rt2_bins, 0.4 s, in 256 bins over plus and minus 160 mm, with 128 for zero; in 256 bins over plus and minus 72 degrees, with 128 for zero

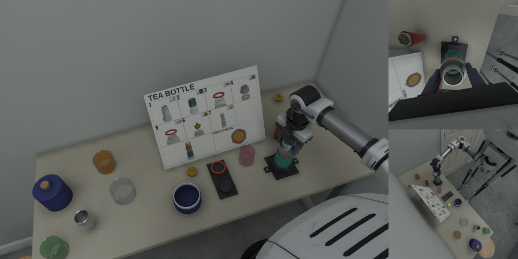R 610 -324 137, 0 0 -100, -97 -26 0, 57. Base. Camera 199 126 951, 59 -18 -79, -36 -93 -6

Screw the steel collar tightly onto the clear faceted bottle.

0 128 128 127 128 129 48 147 128 128 128
